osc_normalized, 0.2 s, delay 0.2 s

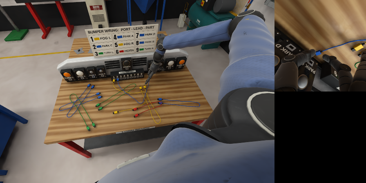R 757 -595 930, 22 -8 -97, -31 94 -15, 76, tips 0 -26 176, 15 126 155, -15 18 178. Base. Head -30 53. Camera 121 -48 1748, 52 -30 -80, -51 -86 0

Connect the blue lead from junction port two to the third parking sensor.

[-0.061, 0.025, 0.022, 0.000, 0.000, 0.000, 0.01, 0.000, 0.000, 0.000, 0.000, 0.000, 0.000, 0.000, 0.000, 0.000, 0.000, 0.000, 0.000, 0.000, 0.000]
